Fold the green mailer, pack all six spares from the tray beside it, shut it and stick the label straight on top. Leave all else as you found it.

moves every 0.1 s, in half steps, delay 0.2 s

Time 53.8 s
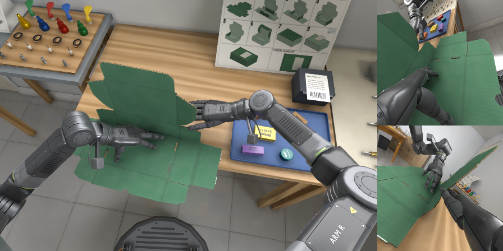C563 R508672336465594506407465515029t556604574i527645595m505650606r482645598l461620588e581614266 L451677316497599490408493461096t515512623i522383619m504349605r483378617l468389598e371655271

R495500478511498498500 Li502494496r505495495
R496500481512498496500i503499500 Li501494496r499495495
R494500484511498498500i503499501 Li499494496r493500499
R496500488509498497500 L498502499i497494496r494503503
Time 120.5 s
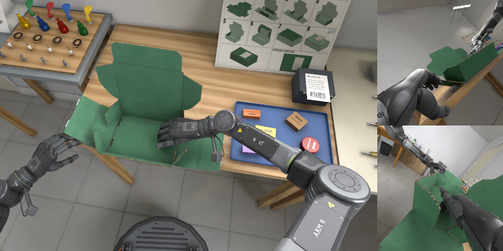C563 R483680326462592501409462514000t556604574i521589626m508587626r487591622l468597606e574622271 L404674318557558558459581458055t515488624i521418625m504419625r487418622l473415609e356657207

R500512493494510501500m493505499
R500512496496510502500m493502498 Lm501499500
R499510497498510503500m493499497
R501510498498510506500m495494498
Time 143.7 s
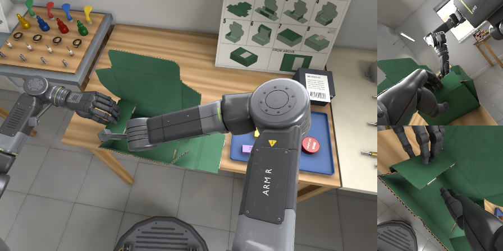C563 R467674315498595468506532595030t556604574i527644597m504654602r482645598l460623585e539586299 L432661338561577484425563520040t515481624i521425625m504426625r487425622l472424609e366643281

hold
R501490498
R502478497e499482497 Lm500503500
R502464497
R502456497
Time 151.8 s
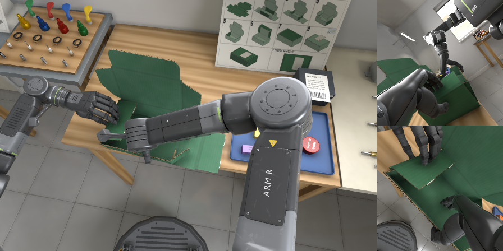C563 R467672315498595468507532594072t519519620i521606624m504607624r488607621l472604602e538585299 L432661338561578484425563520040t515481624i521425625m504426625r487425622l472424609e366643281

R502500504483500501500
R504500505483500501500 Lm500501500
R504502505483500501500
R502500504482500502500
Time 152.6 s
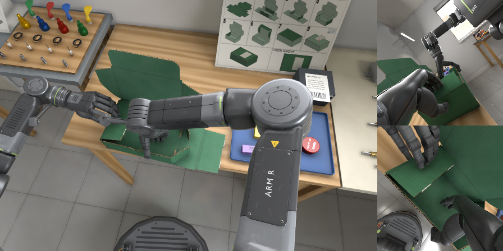C563 R467670316497588452506548588072t519519620i521606624m503606624r488607621l472604602e539586299 L432661338561578484425563520040t515481624i521425625m504426625r487425622l472424609e366643281

R502504501
hold
R501506498494500501500
hold
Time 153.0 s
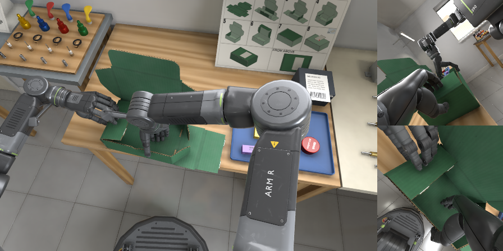C563 R467670317497585448506552585072t519519620i521606624m503606624r488607621l472604602e539587299 L432661338561578484425563520040t515481624i521425625m504426625r487425622l472424609e366643281

hold
R502506497t499495502m500499500
Rt499492503m500499500
Rt499489503m500501500
R503504495t500497501 Lm499501501
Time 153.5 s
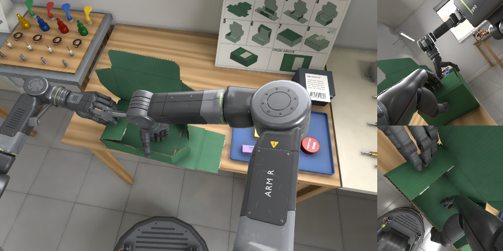C563 R467670317497585448506552585074t518516621i521606624m503605624r488607621l472604602e539587299 L432661338561578484425563520040t515481624i521425625m504426625r487425622l472424609e366643281

Rt500503499e497498501
Rt501506498
Rt501507498i500501500
Rt501508497m500501500 Lm500501500
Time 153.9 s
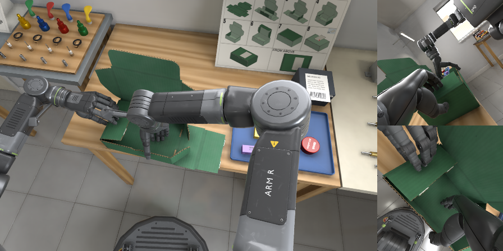C563 R467670317496585448506553585079t518511623i521605624m503604624r488607621l472604602e539587299 L432661338561578484425563520040t515481624i521425625m504426626r487425622l472424609e366643281

Rt501508498
hold
Rt500503500 Lm500501499
Rt500501502
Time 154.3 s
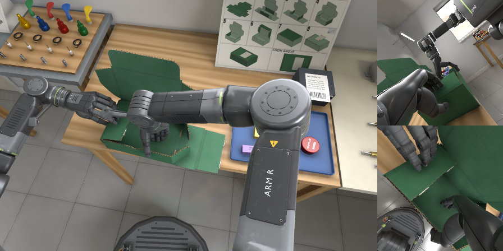C563 R467670317496585448506553585073t519517620i521605624m503605624r488607621l472604602e539587299 L432661338561578484425563520040t515481624i521425625m504426626r487425622l472424609e366643281

hold
Lm500502500
R502504494498500499500t499496499 Lt500498500i500501500m500501500r500502500l500502500
R503506492500500500500t499493499 Lt501491499i500505500m500502500
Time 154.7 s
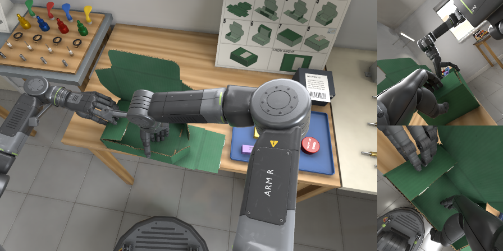C563 R467670317496585447506553585073t519516622i521605624m503604624r488607621l472604602e539587299 L432661338561578484425563520040t515481624i521425625m504425625r487425622l472424609e366643281

R503506492503500499500t499492499 Lt501483496i500509498m500504499
R504506491503500499500t500499500 L504498498502500504500t501480495i500511498m500507499
R504506491t500504500 L505500496502500508500t499507501i500499500m500502500
R503506492500500500500 L509498494502500511500t499511502
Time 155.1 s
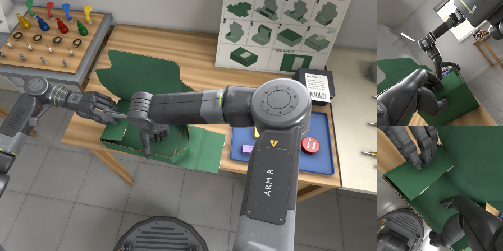C563 R467670317497587450506550587080t518509621i521605625m503604624r488607621l472604602e539586299 L432661338561578485425563520025t516470622i521431625m504429624r487427622l472425609e366643280

L509500494503498514500t499512502i500495501m500498501
Rt501504499 L509502494503498514500t500505501i500498501
L508504495505500515500t501500500m501497502
Rt500502500 L508504495504500517500t500498500i500501500
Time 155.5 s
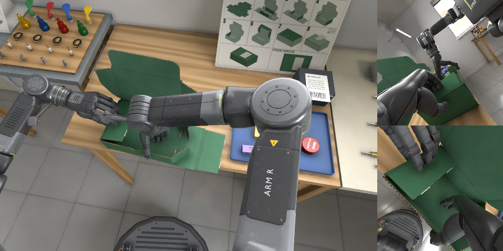C563 R467670317497588452506548587076t518514621i521605625m503604624r488607621l472604602e539586299 L433661337554583487420556520038t515481625i521427626m504429624r487427622l472425609e364642280

L507504497504500517500t500498500
L505506496504500517500
Ri500502499 L505506496504500517500m500499501
L505506496504500517500
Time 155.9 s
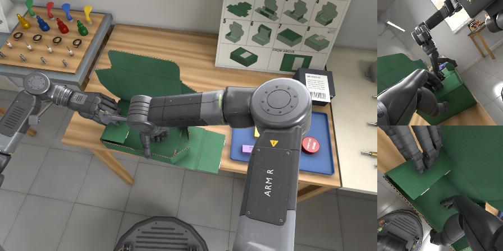C563 R467670317497588452506548587076t518514621i521605624m503604624r488607621l472604602e539586299 L433662337546588489415547522036t515479625i521428626m505427625r487427622l472425609e363640281

Ri500499500 L507508497502500516500
L507510497504500517500
L506510499504500517500m499500500
L506510499504500517500m499501500
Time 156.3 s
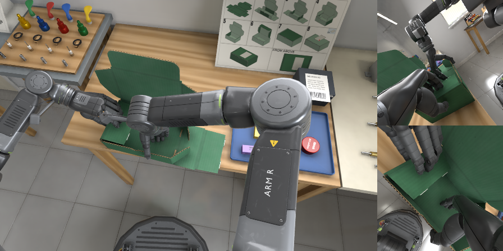C563 R467671317497588452506548587073t518514621i520600626m503604624r488607621l472604602e539586299 L433664337537593491410538522037t515479625i521428626m505426626r487427622l472425609e363639282

L506510499504500517500
L507512497504500517500
L505514496504500517500m500502500
L505514496504500517500
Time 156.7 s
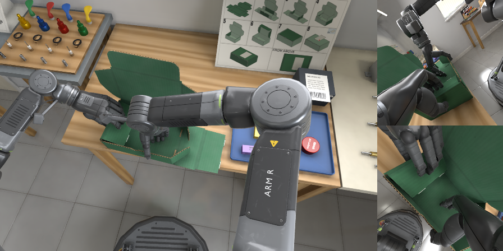C563 R467671317497588452506548587073t518514621i520599626m503604624r488607621l472604602e539586299 L434665337527596493407528523037t515479625i521428626m504426626r487427622l472425609e363637283

L507514497504500517500m500502500
L507514497504500517500
L504516498504500517500m500502499
L503516499505500515500
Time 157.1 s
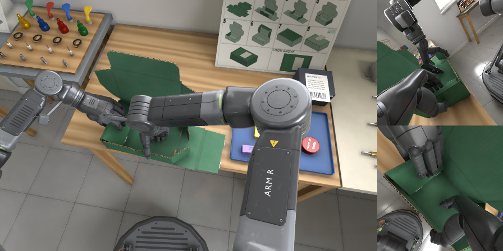C563 R467671317497588452506548587073t518514621i520599626m503604624r488607621l472604602e539586299 L434668337517598496404518524036t515479625i521428626m504427626r487427622l472425609e364636284

L503514499505500515500
L504512498503500514500i500500499m501501500
L504510498502500511500
L502508497502500508500
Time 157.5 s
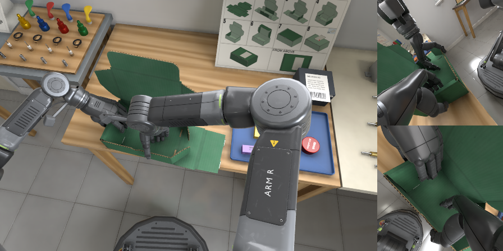C563 R467671317497588452506548587072t518515621i520599626m503604624r488607621l472604602e539586299 L435671337508600498403508524036t515479625i521428625m504428625r487427622l472425609e365636285

L501506498501500506500
hold
Li500500501
hold
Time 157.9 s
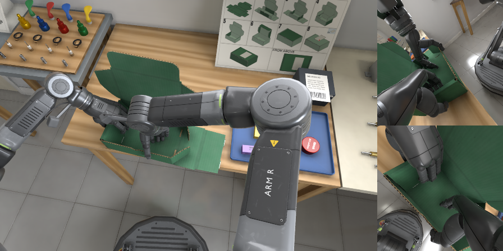C563 R467671317497588452506548587072t518515621i520599626m503604624r488607621l472604602e539586299 L435672337504600499403504524036t515479625i521427625m505428625r487427622l472425609e365636286

Lm499501501
Li500507500m499507501r500507500l500507500
Li501509500m500512498r499513498l500514499
Li501515496m500514494r500515495l500514498
Li501515496m500514494r501514495l502513497
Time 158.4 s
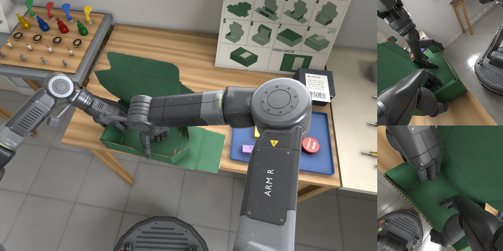C563 R467671317497588452506548587072t518515621i520599626m503604624r488607621l472604602e539586299 L435672337504600499403504524031t515479625i521432626m504433626r487434621l472433609e365636286

Li499515495m501514493r502514494l504512496
Li498514494m501513492r502513493l505511495
Ri500501500 Li498514493m501513492r502513492l505511495
Li499513492m501512491r502512492l503508495
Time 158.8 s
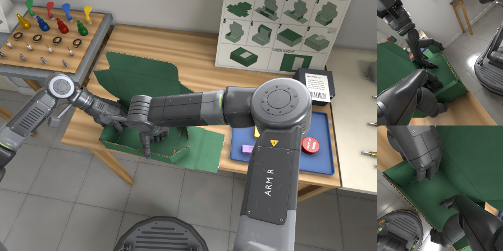C563 R467671317497587452506548587071t519515621i520599626m504603624r488607621l472604602e539586299 L435673337504600499403504525019t515482625i521447621m504447619r488448616l476450604e365636286

Li499513492m501511491r501511491l502505496
Li498512491m500511490r503511491l501503497
Li497512491m500510490r504510491l501501498
Li500512491m499510491r501510490
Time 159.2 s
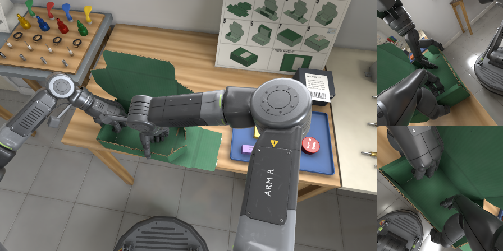C563 R467671317497587451506549587071t518516621i521600626m504603624r488607621l472604602e539586299 L435672336504600499403504525016t515489625i520458615m505457611r489458609l479458599e365636286

hold
hold
hold
hold
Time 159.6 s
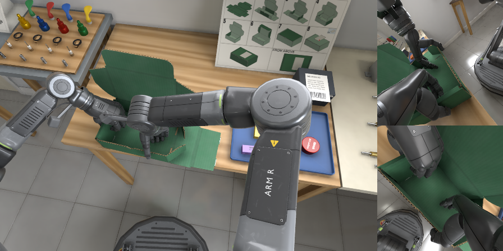C563 R467671317497587451506549587071t518516621i521600626m504603624r488607621l472604602e539586299 L435672336503600499403503525014t515492625i520464612m505462606r490463603l479459597e365636286

L492498502t500490500i500499500m500498503r500499502
L486498503500498500500t500497500m500500501r500500501
L483500504501498503500t500501500m500500499l500499500
L485504505t500503500m500500499r500500499l500499500
L486504503m500500499
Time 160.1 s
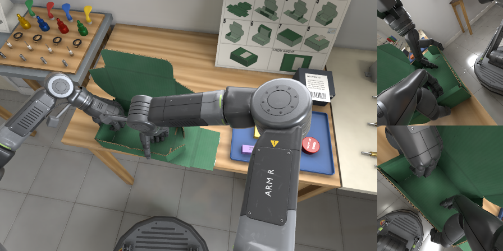C563 R467671317497587451506549587071t518516621i521600626m504603624r488607621l472604602e539586299 L434672337503600499403503524016t515492625i520461612m505461608r490462605l479458597e365635286

L486502503t500501500
L486504503501498503500t500493500i500488507m501490507r500493506l498492505
L486508503t500491500i500486507m501488508r500491507l499493505
L489510502i500486507m500489508r499489508l499492505
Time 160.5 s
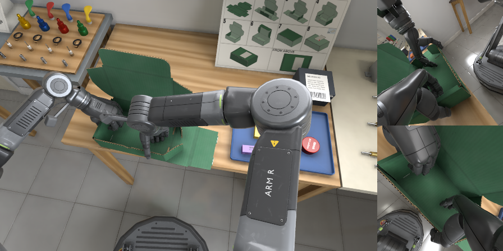C563 R467671317497587451505549587071t518516621i521600626m504603624r488607621l472604602e539586299 L432673338502600500403502524019t515493625i520459614m505458609r489459606l478456599e364635285

L496508500499500502500t500496500i500496502m500497502r499491505l500495502
L500506500i500502499m500501500
L501504498r500499500
L501502498502500501500i500503498m500502499r500504498
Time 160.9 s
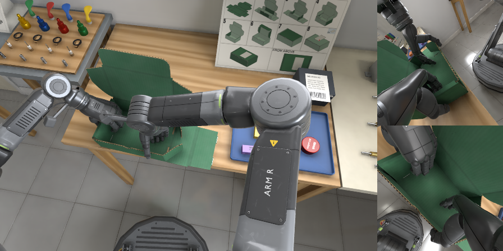C563 R467671317497587451506549587071t518515621i520600626m504602624r488607621l472604602e539586299 L430675338500600500403500524022t515485625i520448620m505448616r489446614l477447604e364635285

Li500503499m500502499
Li500503499m500503499r500503498
Li500503499
Li500503499
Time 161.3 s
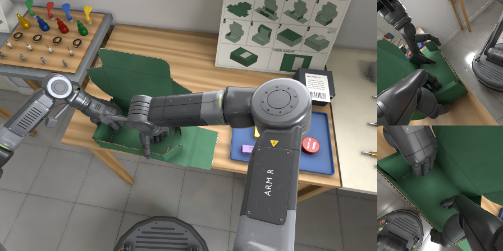C563 R467671317497587451506549587071t518515621i521600626m504602624r488607621l472604602e539586299 L431675338500600500403500524020t515485625i520450619m506449615r489450612l477447604e364635285

L497500501498500499500t500484499i501485506m498485510r499490510l496493506
L496498500499500497500t501482498i501487506m498486510r499489510l496490506
L496498500499500494500t502471493i500499501m499492505r499492506
L499496497498500492500t504461485i500513496m500505498r500502500
L503496499498500492500t504462484i499515495m500507497r500505498
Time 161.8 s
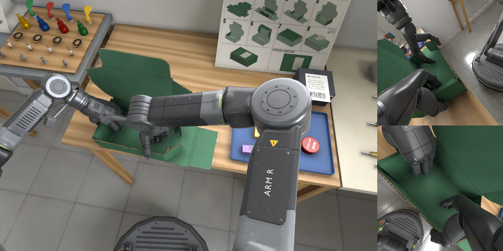C563 R467671317497587451506549587070t518515621i520600626m503602624r488607621l472604602e539586299 L429675338501600500403502524022t515475625i521439624m504437624r488439622l473438609e363635285

L504494498500500493500t504463484i499517494m500509497r501506498l500501500
L506494499499500494500i499517494r501506498l500503500
Lt504469487i500516494m500507498r501505498l500504500
Li500516493m500506498r500503499l500504500
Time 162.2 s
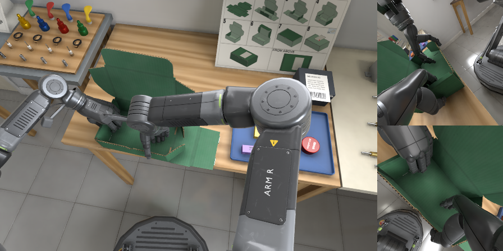C563 R468671317497587452507549587070t518515621i519599626m502602624r488607621l472604602e539586299 L428676338506600499403506524004t515463622i520444623m504443622r488443620l473438610e363636284

Lt504472487m501507498
Li499516493
hold
Lm500506497
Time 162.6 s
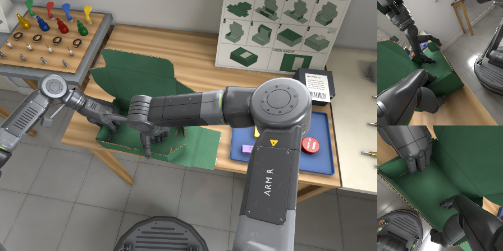C563 R468671317497587451507549587070t518515621i519599626m502602624r488607621l472604602e539586299 L428676339506600498403506524004t515463622i521445623m504444623r488443620l473442610e363636284

Ri501502499
hold
Rm501503500
hold
Lt503474488i498512494
